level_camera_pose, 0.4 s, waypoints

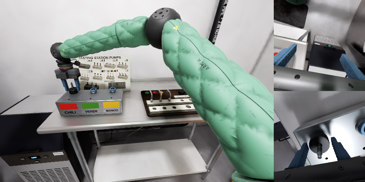R -377 283 568, 0 100 0, 100 0 -2, 57. L -549 143 277, 0 100 0, -99 0 -10, 110. Base. Head -6 27. Camera 1344, 0 46 89, 100 -1 0
R406571392500600500600500498057 L363536319500600500401500490110 B500500500 E500500

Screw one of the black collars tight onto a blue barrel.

R406571392501600500565500576058 L363536320500600500401500490110 E501500
